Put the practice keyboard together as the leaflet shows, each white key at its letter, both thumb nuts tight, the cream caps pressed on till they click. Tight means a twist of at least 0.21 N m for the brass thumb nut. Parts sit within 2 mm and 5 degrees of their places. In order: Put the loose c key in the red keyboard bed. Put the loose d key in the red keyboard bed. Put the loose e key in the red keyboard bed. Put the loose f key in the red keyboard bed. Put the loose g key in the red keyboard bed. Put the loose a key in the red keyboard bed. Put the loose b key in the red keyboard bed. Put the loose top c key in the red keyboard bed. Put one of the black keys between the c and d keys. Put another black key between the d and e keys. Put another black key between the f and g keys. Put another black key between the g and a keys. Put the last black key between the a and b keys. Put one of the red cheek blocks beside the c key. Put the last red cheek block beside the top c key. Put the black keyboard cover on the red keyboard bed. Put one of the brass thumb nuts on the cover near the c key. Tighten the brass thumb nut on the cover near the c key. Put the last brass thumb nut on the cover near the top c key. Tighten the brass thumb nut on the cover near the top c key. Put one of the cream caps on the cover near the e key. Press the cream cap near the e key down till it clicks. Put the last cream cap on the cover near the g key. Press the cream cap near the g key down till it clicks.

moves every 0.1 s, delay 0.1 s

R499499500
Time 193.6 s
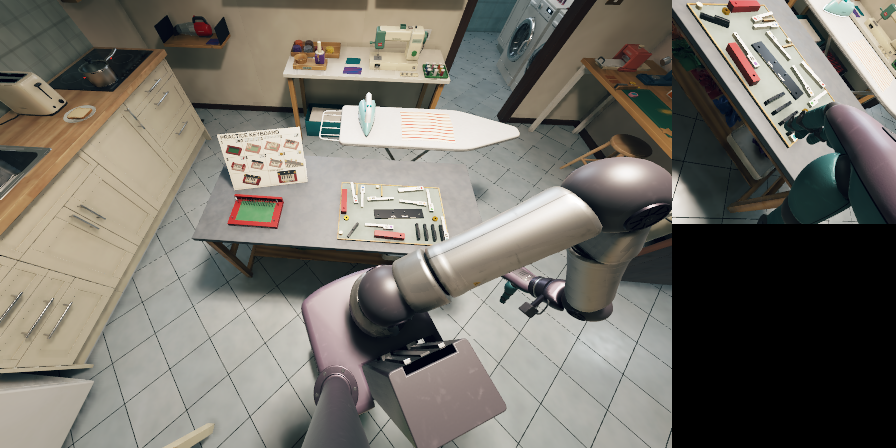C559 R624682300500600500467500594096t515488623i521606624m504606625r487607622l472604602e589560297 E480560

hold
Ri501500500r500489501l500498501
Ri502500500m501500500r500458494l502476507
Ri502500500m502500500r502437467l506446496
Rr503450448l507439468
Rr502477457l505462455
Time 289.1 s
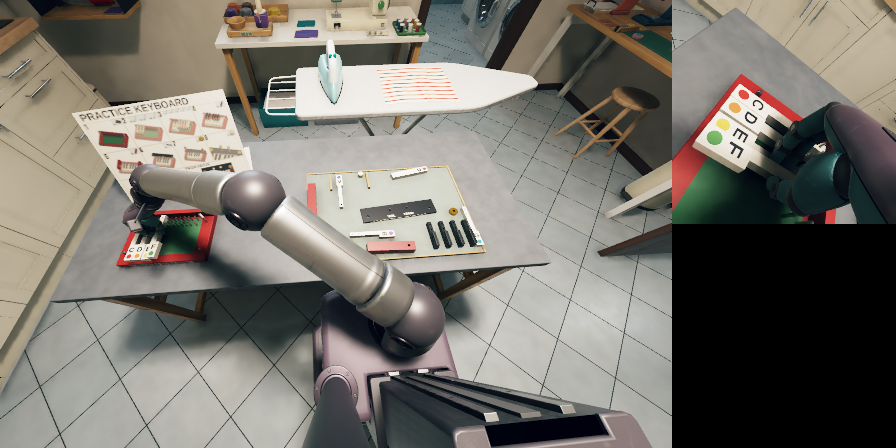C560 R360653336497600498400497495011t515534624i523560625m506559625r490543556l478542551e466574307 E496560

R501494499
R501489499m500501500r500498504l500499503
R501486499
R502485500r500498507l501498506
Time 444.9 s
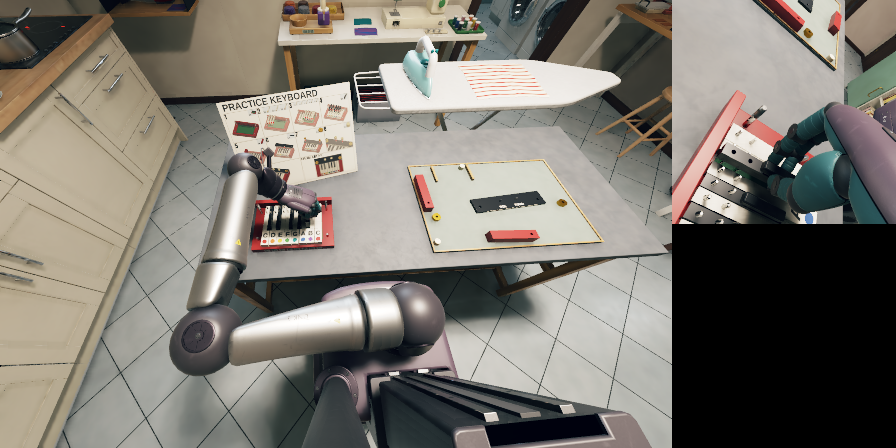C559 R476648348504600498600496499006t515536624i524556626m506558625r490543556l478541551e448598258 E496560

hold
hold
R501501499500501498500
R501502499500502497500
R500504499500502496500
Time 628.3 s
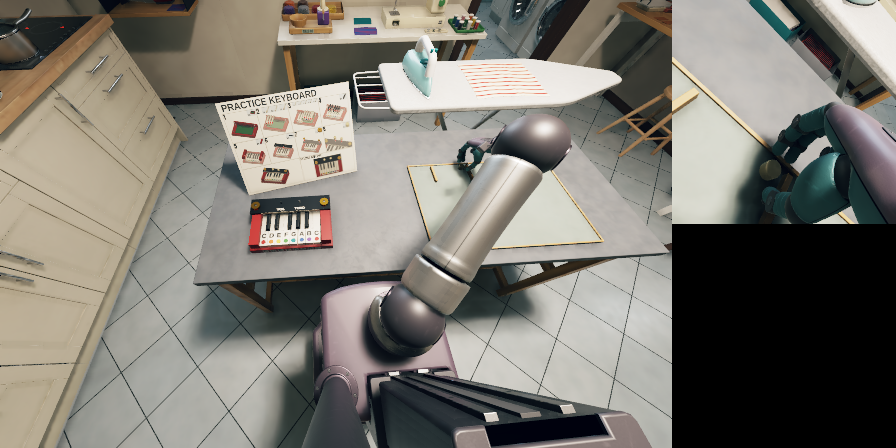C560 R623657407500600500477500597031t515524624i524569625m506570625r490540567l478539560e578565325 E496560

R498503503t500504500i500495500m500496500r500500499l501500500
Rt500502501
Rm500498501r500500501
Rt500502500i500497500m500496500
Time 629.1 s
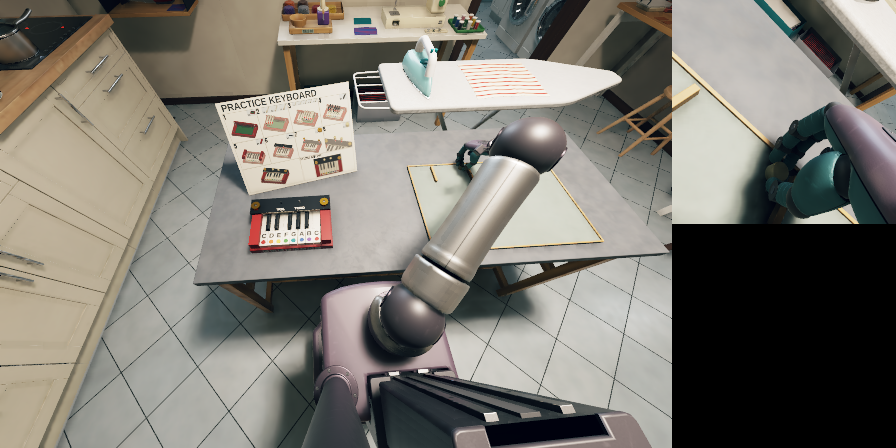C560 R622660408500600500477500597013t515534624i523560625m506562625r490540565l479539559e578566326 E496560

R500466500t501516494i499490497m500490496r500500497
R499463500t501514495i499491497m500492497r500500497l501500497
R500472499t501513496i499492498r500500497
Rt501512496i498494498m500493497r500500497l500500498
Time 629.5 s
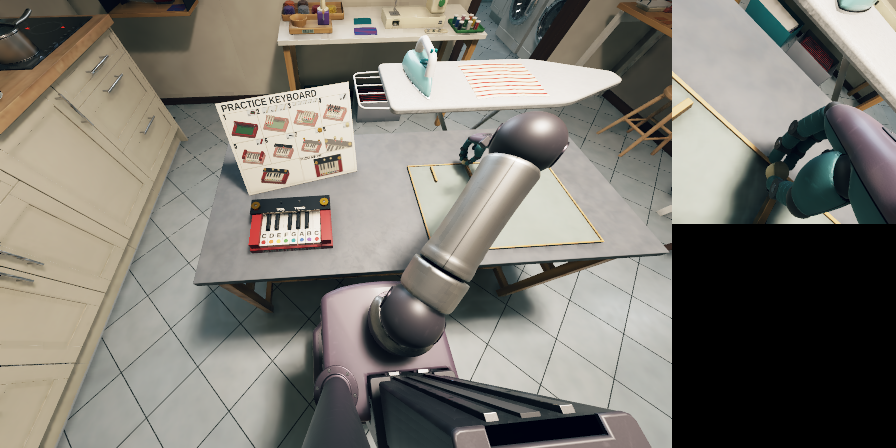C560 R622651408500600500477500597011t515534624i524560625m506562625r490540561l480539556e575563325 E496560

Rt500511497r500501497l500500498
Rt500510497m500494498
Rt500509497i499495498m500495498l500501498
Rr499501499
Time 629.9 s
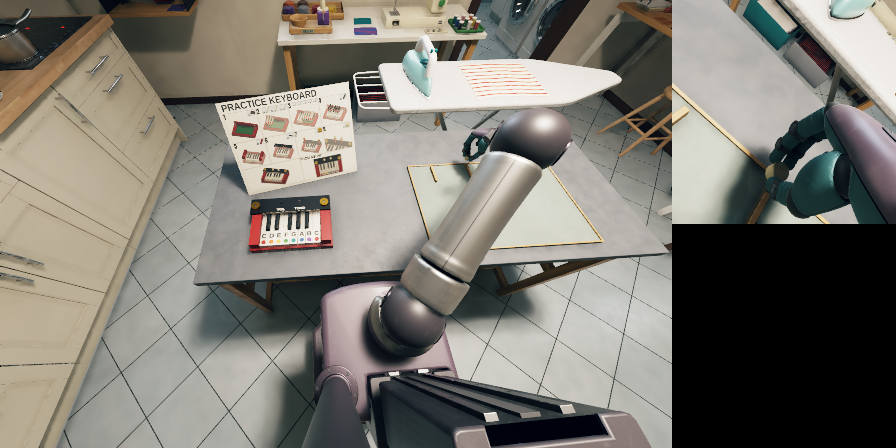C560 R622647408500600500477500597012t515533624i523560625m506562625r491540558l479539553e575562324 E496560

Ri500496499r499501499
R499499499t501510497l500501499
R498499499t501511497i499495499m500494498r500501499
R497499499
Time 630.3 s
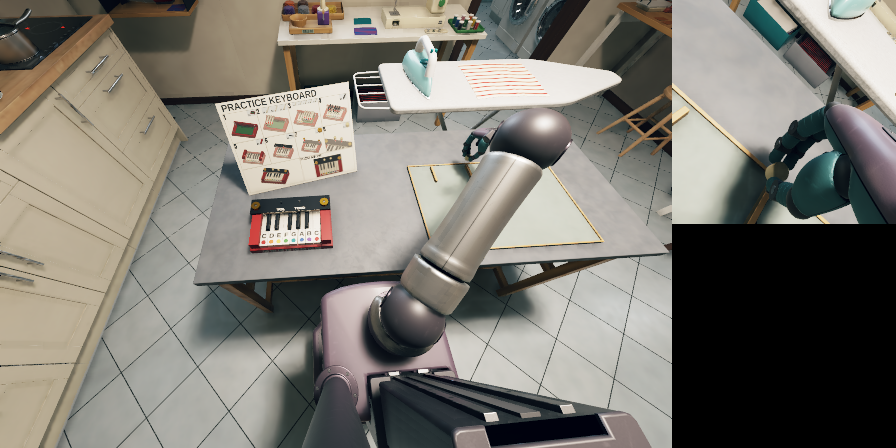C560 R622647408500600500477500597013t515533624i524560625m506562625r490541557l479541551e575562324 E496560

Rr500502499l500501500
Rt501510497
Rt501509497m499495498
Rt501508498i499496498
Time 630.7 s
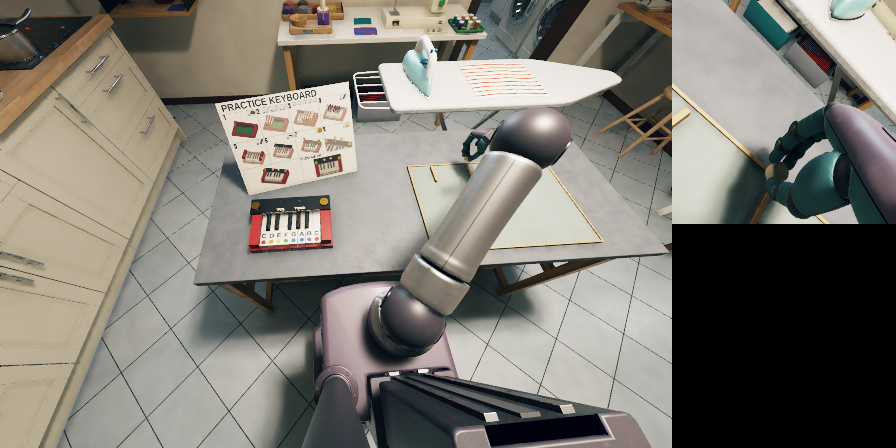C560 R622647408500600500477500597012t515533624i524560626m507562625r490543556l478542551e574561324 E496560

hold
R493498497
R481496493500501500500t500510497i499495499
R462493488500502500500t500511497m500495498
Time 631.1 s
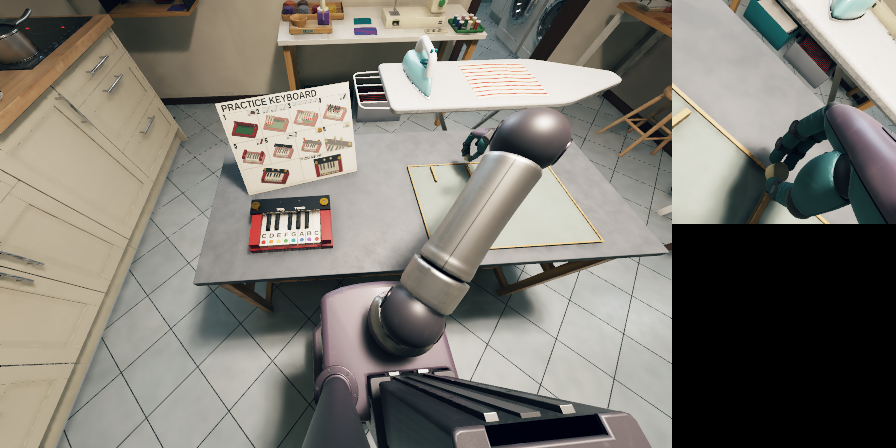C560 R621647408500600500477500597013t516533624i523560625m506561625r490543556l478542551e573560323 E496560

R441490482
R426488478500502500500
R418488475500502500500t501510497
R416489474499503500500t500509497e452461470
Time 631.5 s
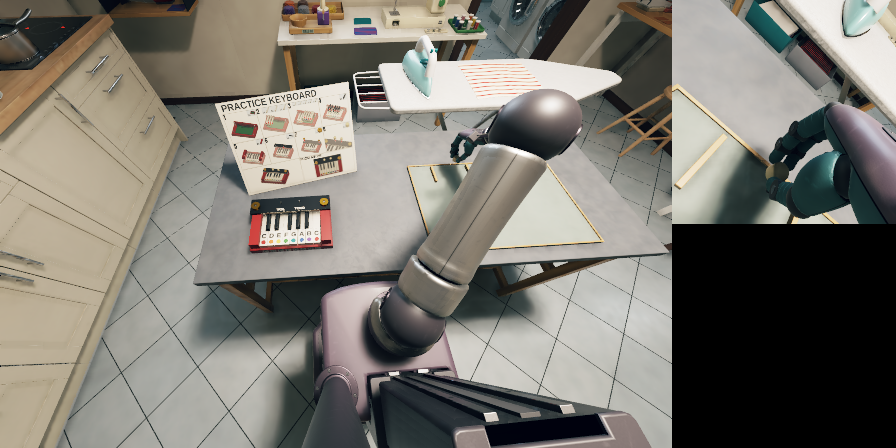C560 R606645404500600500479500598012t515533624i523560625m506561625r490543556l478542551e565550318 E496560

R416491474499503500500t500508498i500496499e453466469
R415492474499503500500m500496499e455470468
R416493474e459474466
R416493473500502500500t500507498i499497499
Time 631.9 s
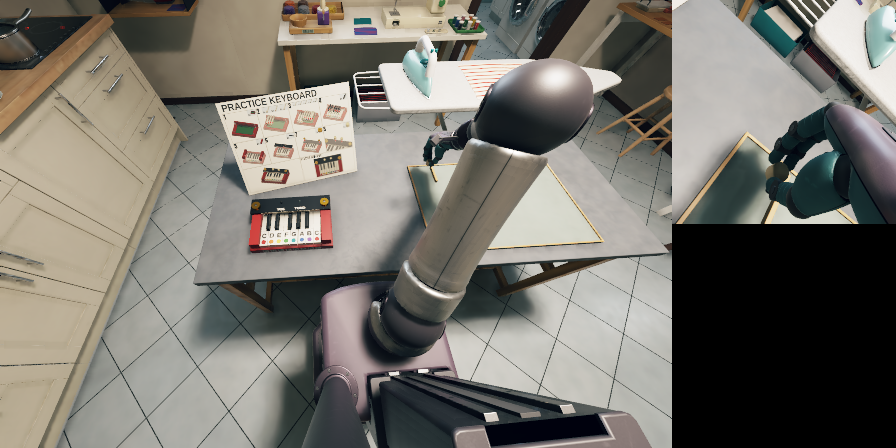C560 R578642396500600500483500599013t515533624i524559626m506561625r490543556l478542551e550538308 E496560

R416494473500503500500t500506498m500496498
R416496473t500505499i499498499r500500501
R415497474499503501500m500497499r500499501l501499501
R417498474t500507498m500497499r500499501
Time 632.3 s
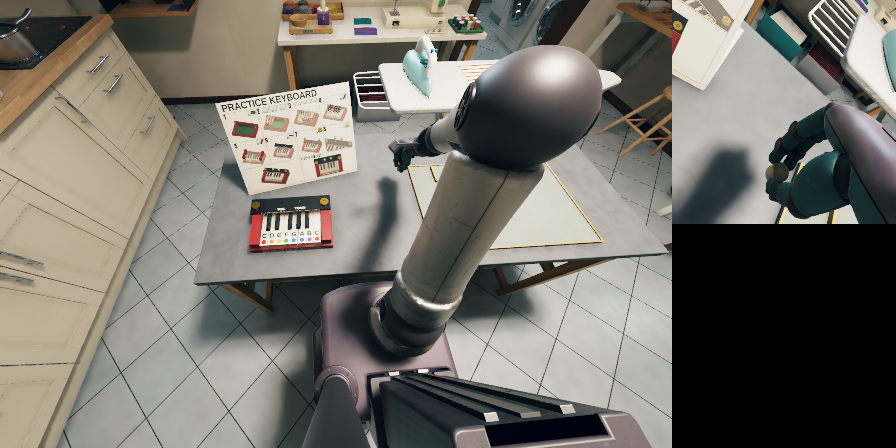C560 R550640388500600500486500599013t515533624i524559625m506561625r490543556l478542551e538531297 E496560

R418498475499503500500i499497499
R421498475e470495476
R425498477500503500500m500496498e471497478
R428498478t501508498i500496499l500501500e472499480
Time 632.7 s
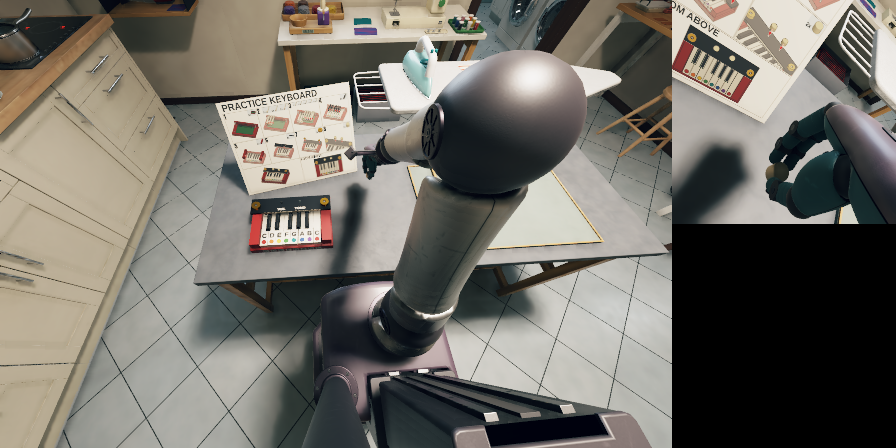C560 R523640381500600499489501599013t515533624i523560625m506562625r490542557l479541552e527528288 E496560

R430499478500503501500r500501499l500501499e469501482
R428498478m500495498e468503482
R425499477500503501500e466504482
R421498476t500508498
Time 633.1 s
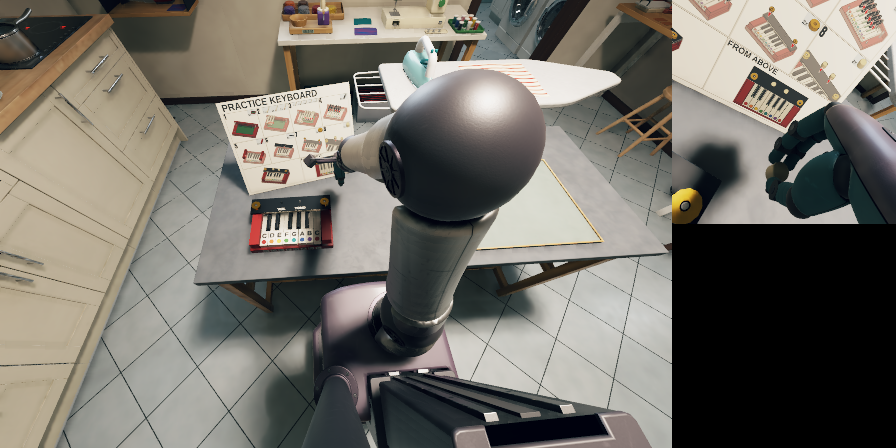C560 R496639373500600499491501600013t515533624i524559625m506561625r490543556l478542551e514529281 E496560

R419498475500503500500
R417498474500503500500
R422499475500503500500
R433501479t500507498m500496499
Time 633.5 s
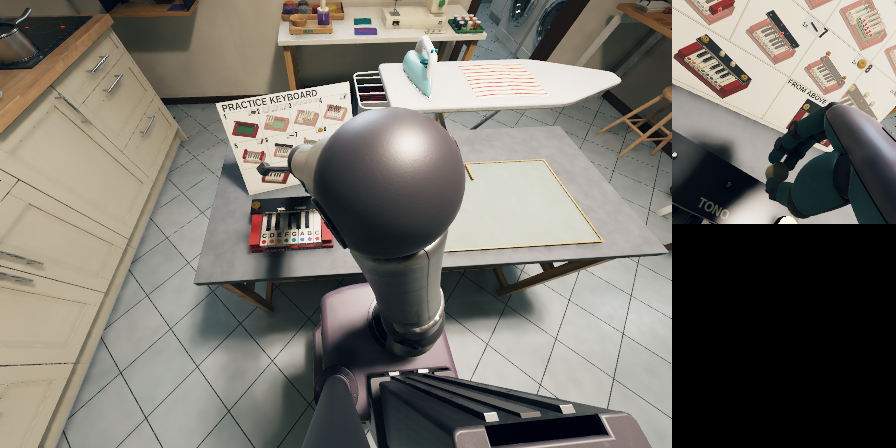C560 R473639367500600499494501600012t515533624i524559625m506561625r490543556l478542551e504531276 E496560

R453502484500502501500i499497499
R474502491
Rt500506498
Rl500500501
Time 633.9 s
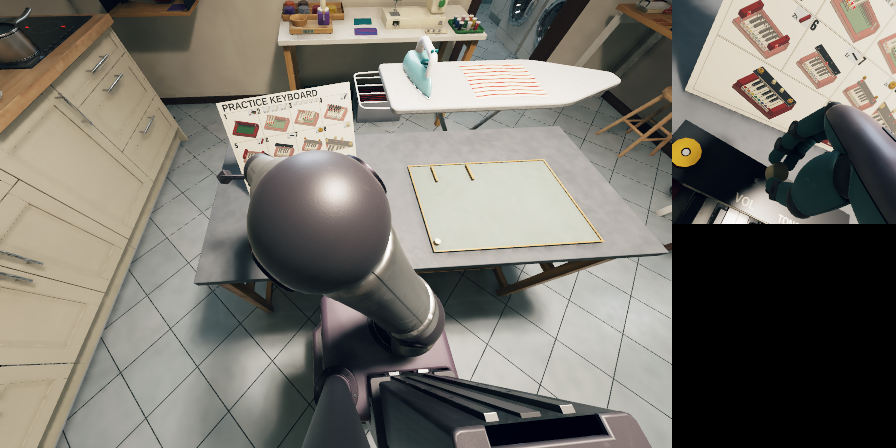C559 R454639361500600499497501600013t515533624i524559625m506562625r490543556l478542551e494535272 E496560

Rm500497498r500500501
Rt500507498m500496498
Rt500508498
Rt500510497i499496498m500495498r499500499l501500499
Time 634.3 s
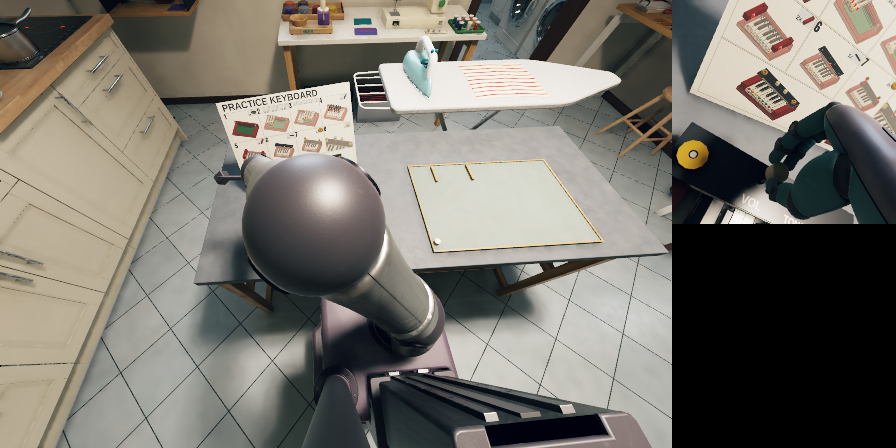C559 R454640361499600499497501600013t515533624i524559625m506561625r490543557l478542552e494535272 E496560

R502499499i499495498
R503499500t501510497l500500499
Rt501512497m500494498
hold
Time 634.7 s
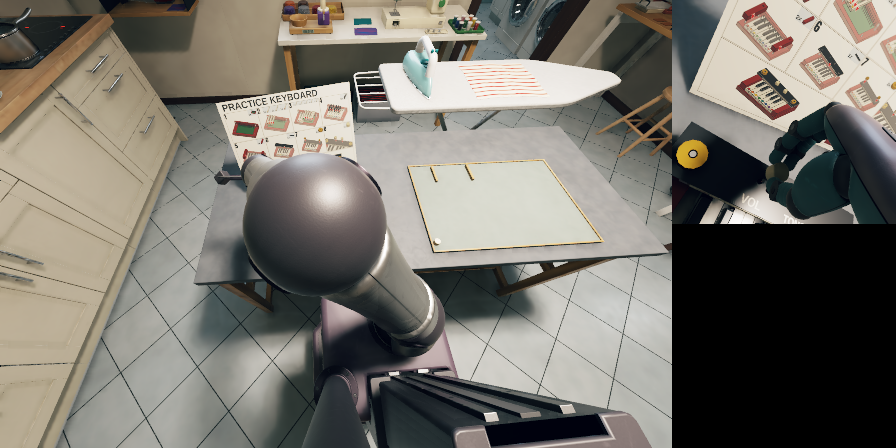C559 R454639361499600499497501600012t515533624i524559625m506561625r489543556l478542551e494535273 E496560

hold
hold
R500505497t501509498
R499511495i499496499m500495498
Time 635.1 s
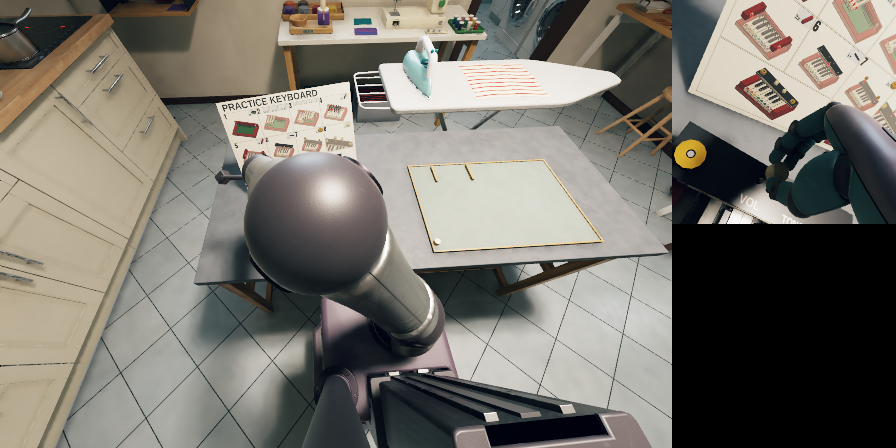C559 R454639362499600499497501600012t515533624i524559625m506562625r489543556l478542551e494535273 E496560

R499513494t501508498
R499512496t500507497i499497499m500496498
R500509498t500506498m500497498
R501508499t500505499i499498500m500497499r500500501l501500501
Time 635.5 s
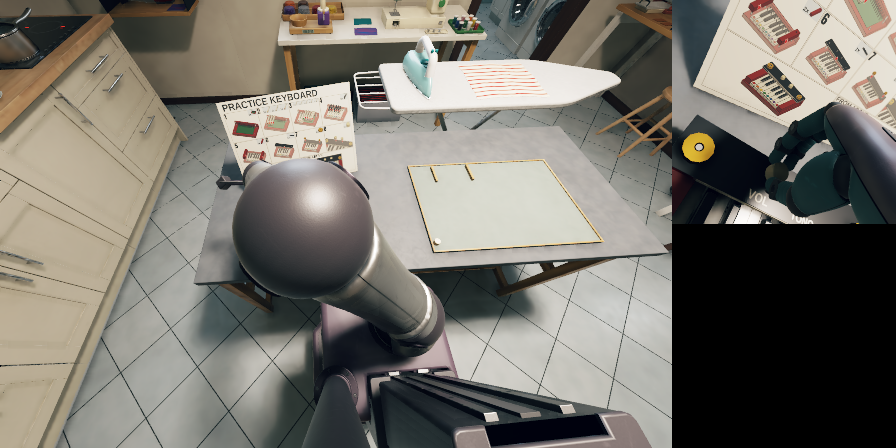C559 R454643360499600499497501600013t515533625i524559625m506561625r489543556l478542551e492536272 E496560

R501507499t500508498i499497499m500496498
R501506499t500511497i499495499m500495498
R501504499t500510497r500500499
Rt500509497l500500499
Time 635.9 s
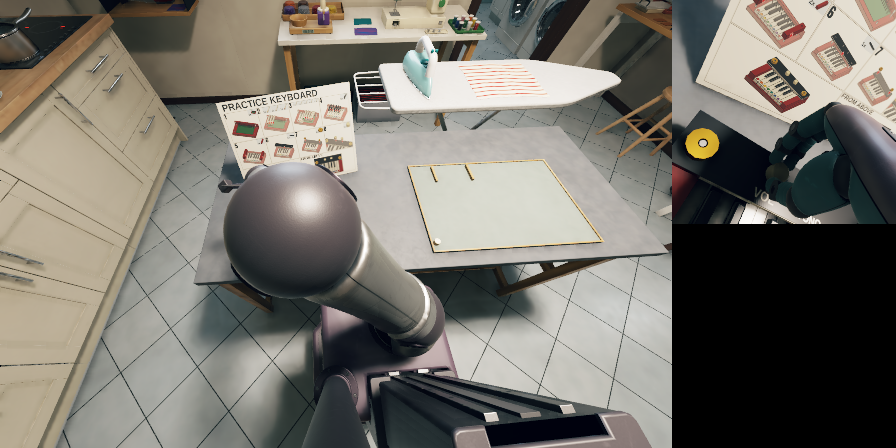C559 R454646360499600499497501600012t515533624i523559625m506561625r490543557l478542552e490538273 E496560

Rt500508498i500496499
Rt500507498i500497499m500496499
hold
hold
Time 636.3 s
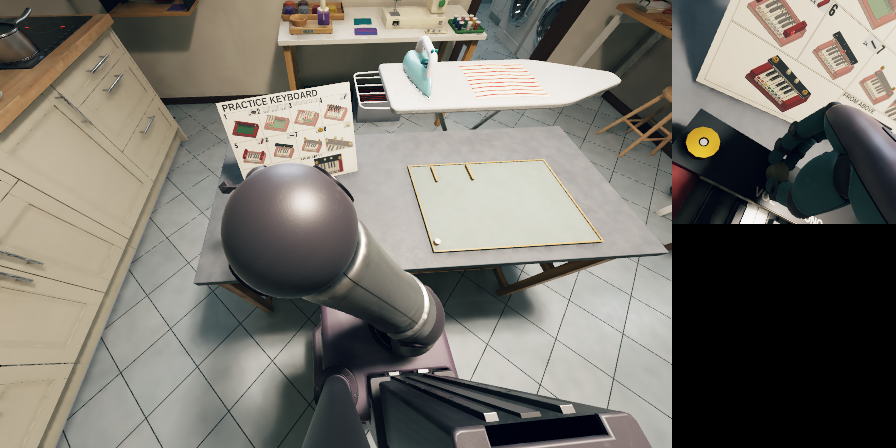C559 R454646360499600499497501600013t515533624i524559625m506562625r490543556l478542551e490538273 E496560

Rt500503499i499499499m500498499
Rt501500500i500500501m500500499
Rt500498500i500502500m500502500
Rt500496500i500504500m500504500
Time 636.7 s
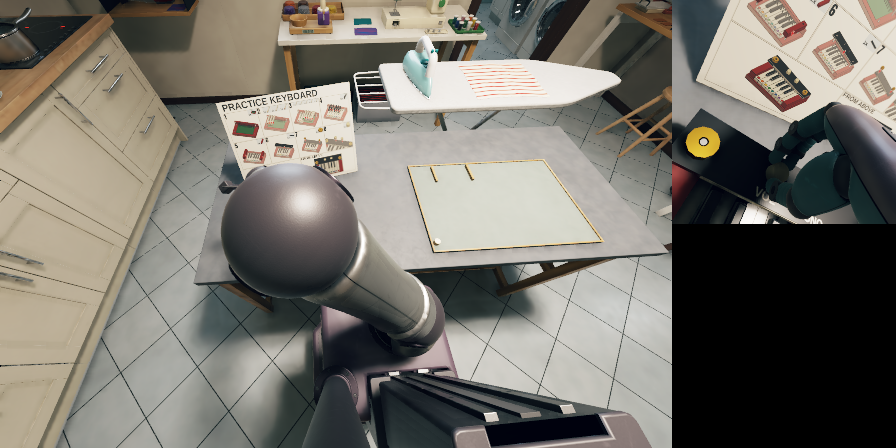C559 R454646360499600499497501600014t515532624i524560626m506562625r490543556l478542551e490538273 E496560

Rt500492500i500510499m500508500r500499502l500499501
Rm500507500r501497503l501497503
Rt500496500i500505500m500503501r500498506l500499504
Rr500499504l501499503
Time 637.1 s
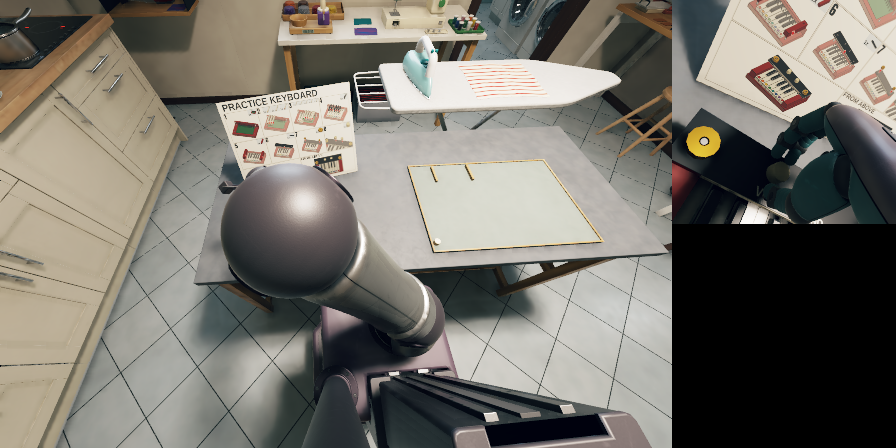C559 R454646360499600499497501600029t515525624i524568625m506569625r490541558l478540552e490538273 E496560

Rr500500503l500501504
Rr500500502l501499504
R501495500r500500502l501499504
R501488500r500500502
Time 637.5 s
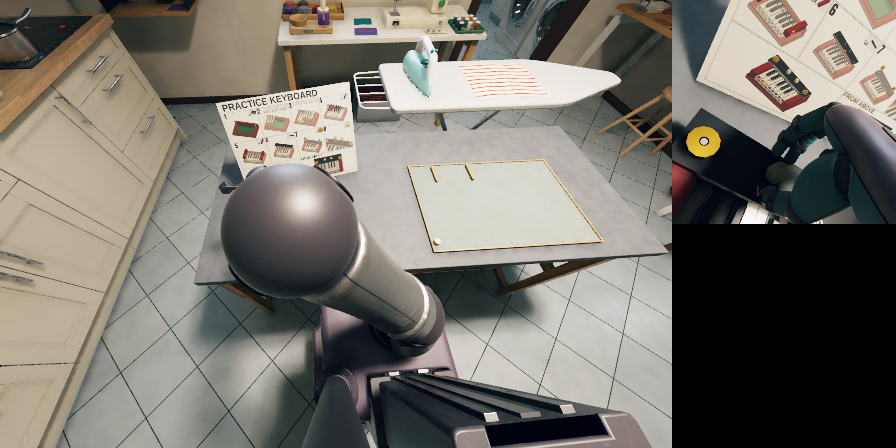C559 R454646360499600499497501600030t515524624i524569625m506569626r490540563l478539558e490538273 E496560

R502484497r500500502
R505485492r500500502
R507490487
R509495484
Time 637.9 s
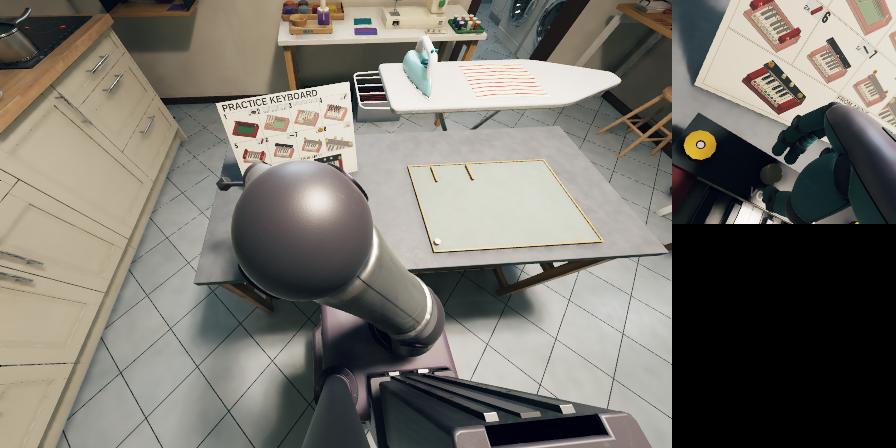C560 R454643359499600499497501600030t515524624i524569625m506569626r490540565l479539560e493536271 E496560

R508498485
R506499490
hold
hold
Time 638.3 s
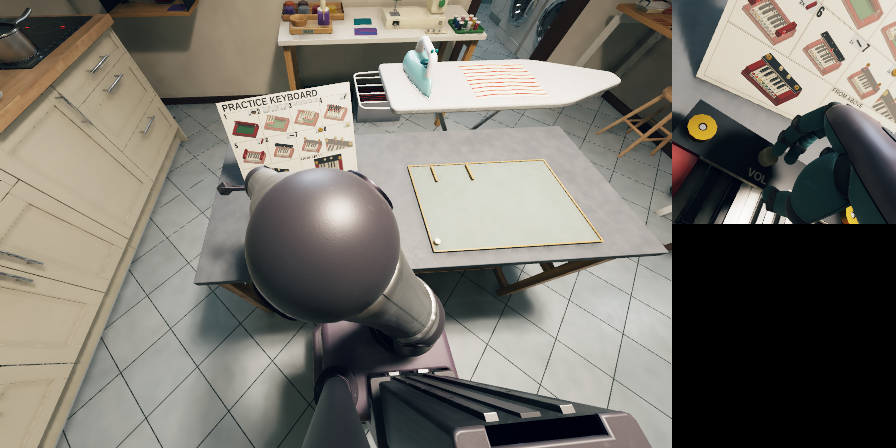C559 R456641355499600499497501600030t515524624i524569625m506569626r490540566l479539560e496534268 E496560

hold
R501503500
R501506499
R501509499
R501508499
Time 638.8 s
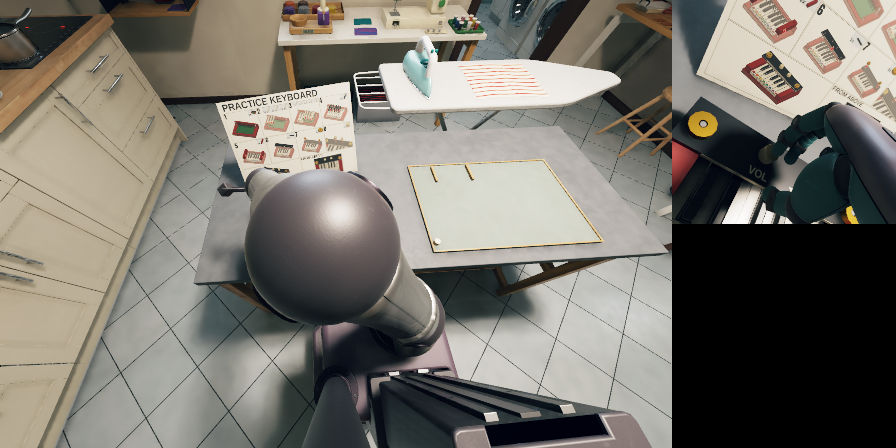C559 R456642355499600499497501600030t515524624i524569625m506569626r490540566l479539560e495534268 E496560

R501507500
R501508499
hold
Ri500502501
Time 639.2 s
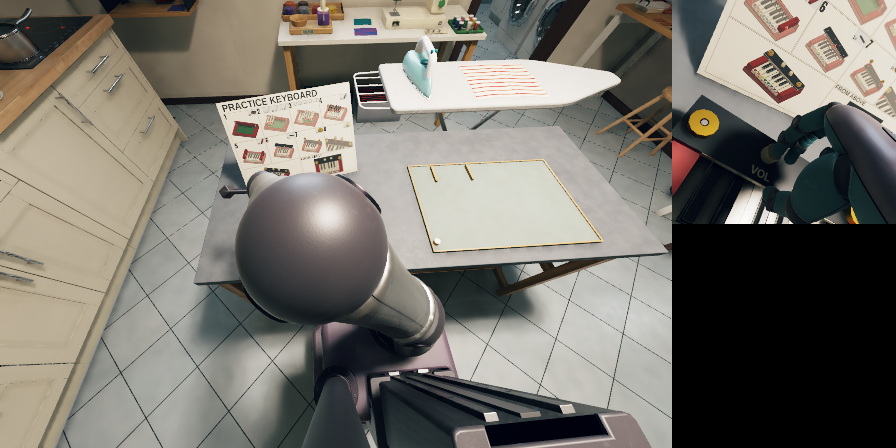C559 R456644355498600500497500600030t515524624i524568625m506569626r490540566l479539560e493535268 E496560

R502503498
R502498498
R502494498i501503502
R502491499
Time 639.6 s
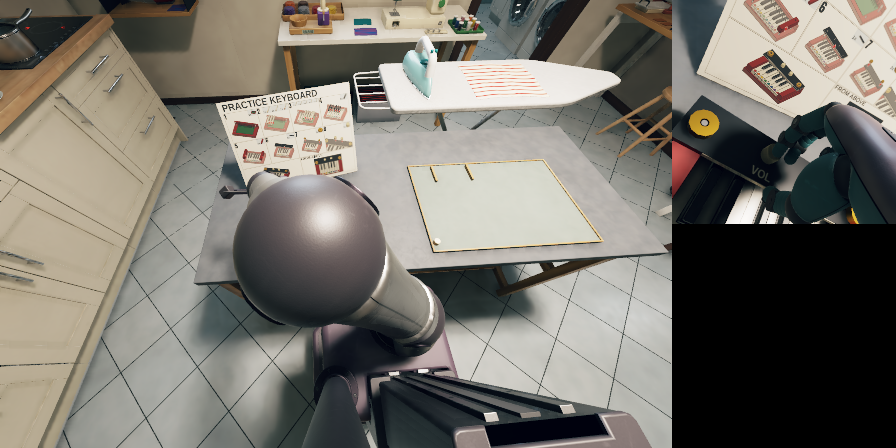C559 R456643355499600500497500600030t515524624i523569625m506569626r490540566l479539560e494535268 E496560

hold
R501494500i500499499
hold
hold
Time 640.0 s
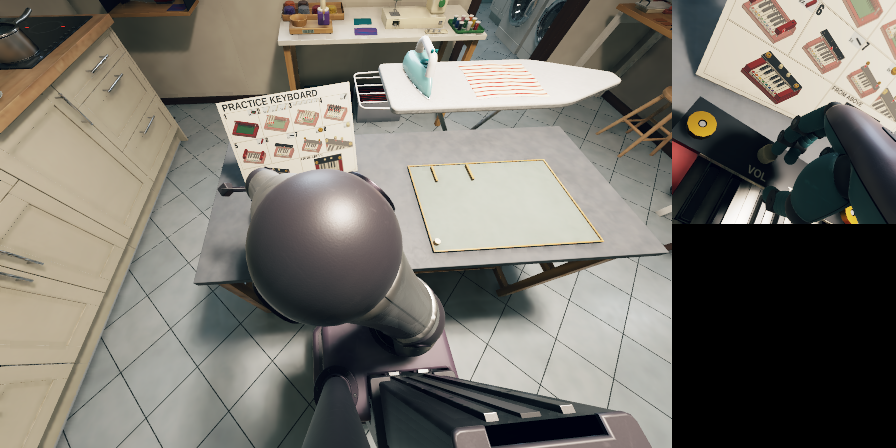C559 R457642355499600499497501600031t515524624i524570626m506569626r490540566l479539560e496534268 E496560

hold
R501503499
R501507499
R501509499
R501508499
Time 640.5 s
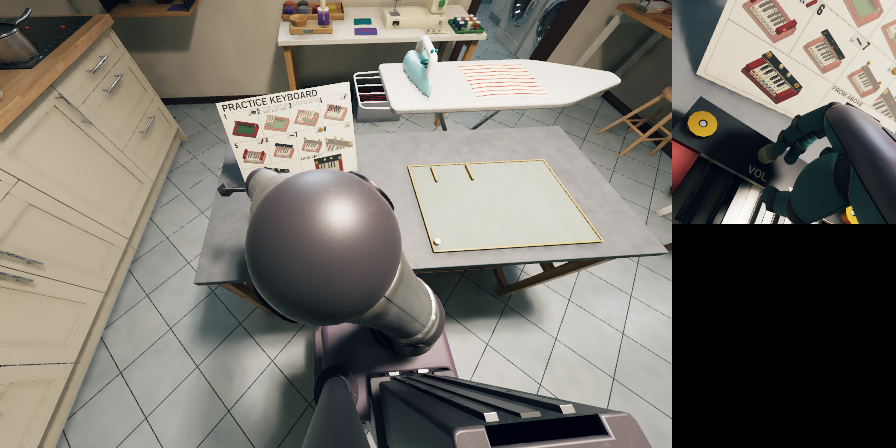C559 R457643355499600499497501600031t515524624i524570625m506569626r490540566l479539560e495535268 E496560

R501506500
R501507499
R501508499
R501510498i500501501
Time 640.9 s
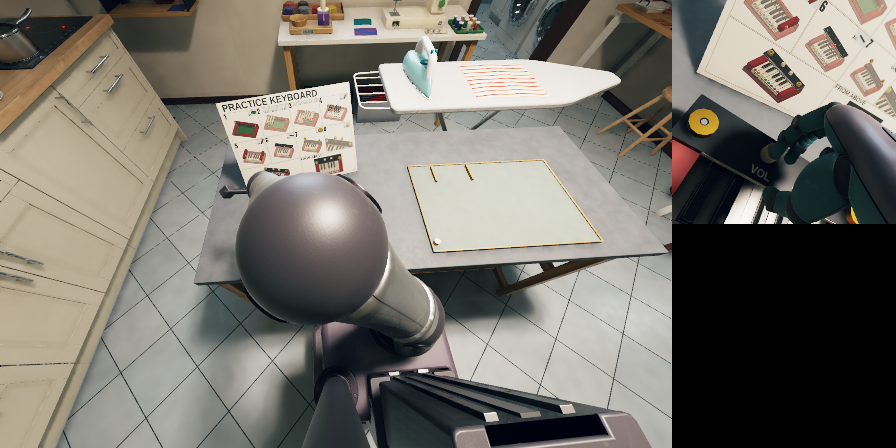C559 R456644355498600500497500600030t515524624i524568625m506569626r490540566l479539560e493535268 E496560

hold
hold
R502505497i500503502
R502500497i501504502
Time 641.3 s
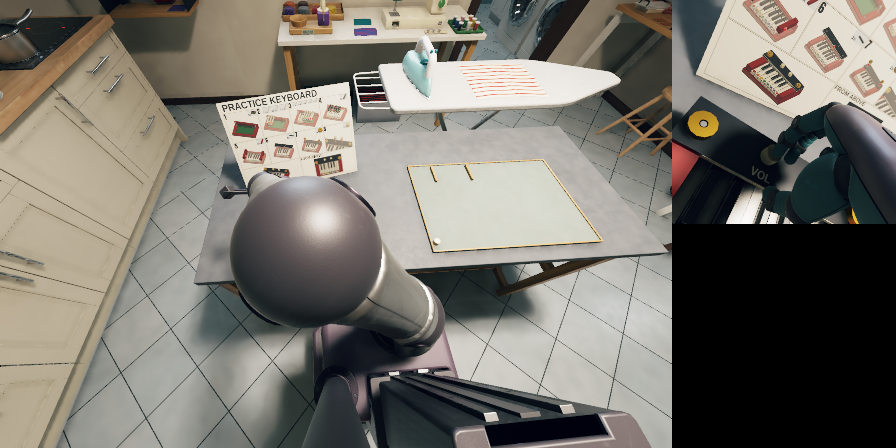C559 R456644356498600501497499600029t515524624i523567624m506569626r490540566l479539560e493536268 E496560

R502495497
R502492498i501504501
R501491500
Ri500500499
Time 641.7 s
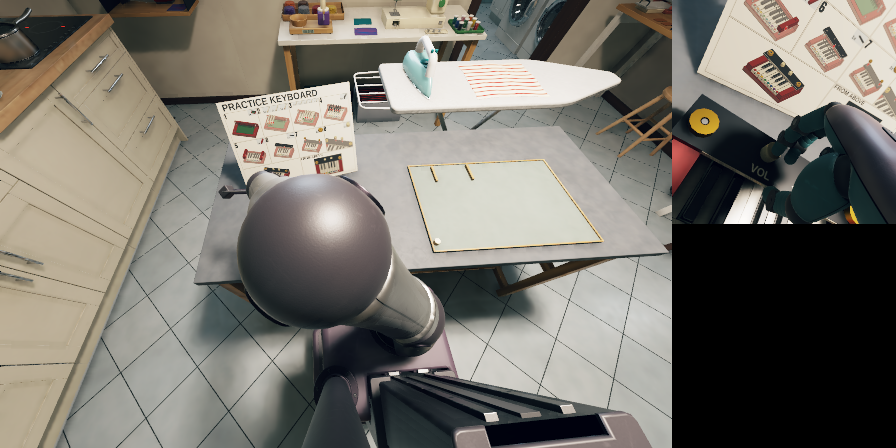C559 R457642354499600499497501600031t515524624i524571626m506569626r490540566l479539560e496534268 E496560

R501497500i500498499
hold
hold
R513495497500498500500t500499500i499500500m500501500
R528492494500495500500
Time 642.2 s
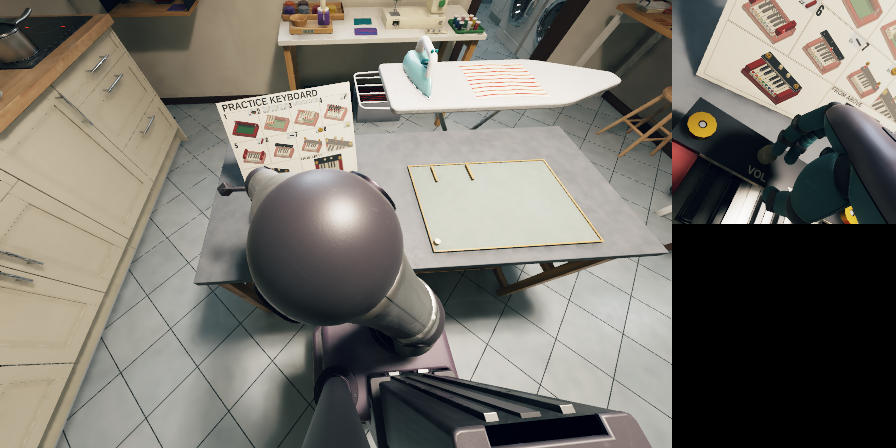C559 R457641355499600499497501600031t515524624i524570625m506569626r490540566l479539560e497534268 E496560

R550491490500492500500
R567495486500489500500
R579498484500487500500
R583500483500486500500
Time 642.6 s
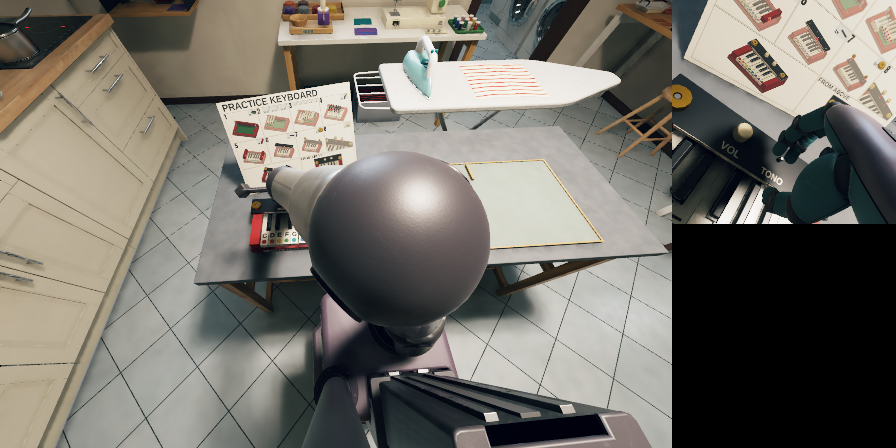C559 R473639352499600499488501599032t515523624i523570625m506570626r490540566l479539560e515528267 E496560

R583502482500486500500e607494505
R579503482500486500500e613505501
R565502485500489500500e595512494
R548501489500492500500e568514488
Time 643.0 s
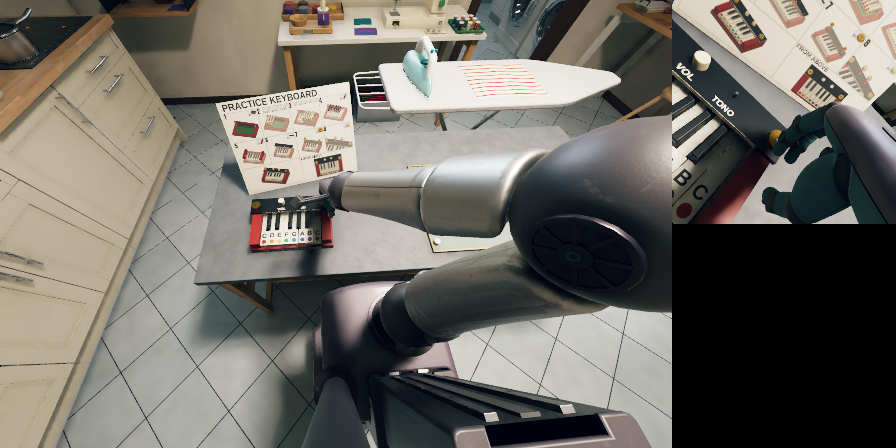C559 R496639346499600499474501596032t515523624i523570625m506570626r490540566l479539560e542526268 E496560

R535501492500494500500e537510483
R530501493500495500500e515505479
R529500494500495500500e501501477
R529500494500495499500e494500477
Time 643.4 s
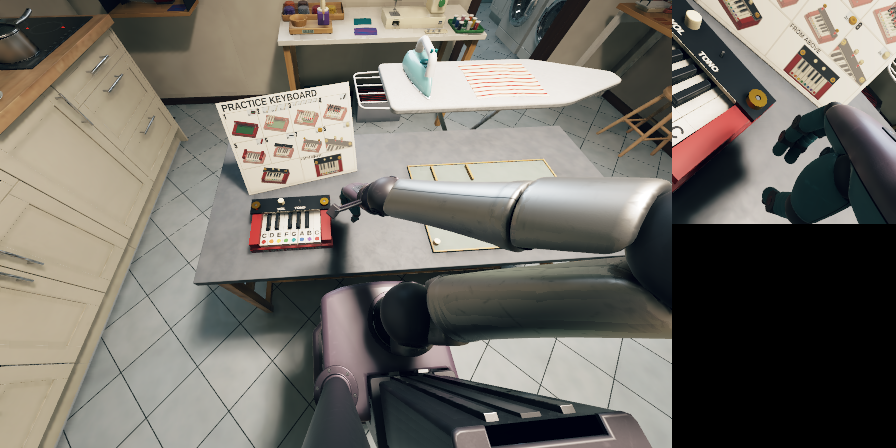C559 R511640343499600499465501594032t515523624i523570625m506570626r490540566l479539560e559530261 E496560

R529501495500495499500e491500479
R529501495500495499500e489500482
R529501495500494500500e489499485
R529501494500494500500e490499487
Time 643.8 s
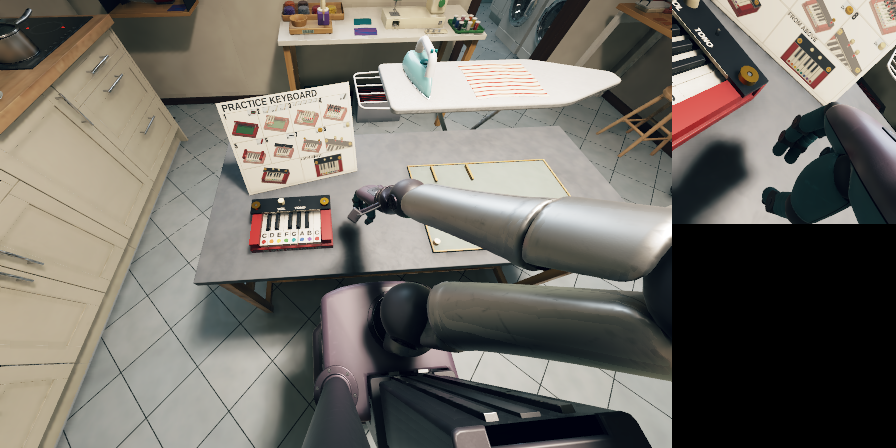C559 R520640341499600499461501592032t515523624i523570625m506570626r490540566l479539560e557530255 E496560

R529501495501494501500e492499490
R537502493501493500500e494500491
R552504490501491500500e496500495
R564506487500489500500e496498503
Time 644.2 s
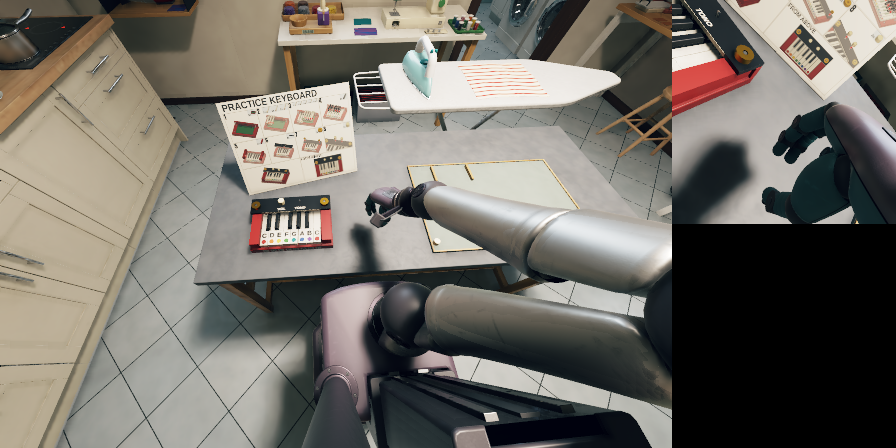C559 R530641339499600499455501589032t515523624i523570625m506570626r490540566l479539560e554530252 E496560

R569506487500488500500e497497512
R568506488501488500500e507499516
R564507488500488500500e513501518
R560508488500489499500e515501523
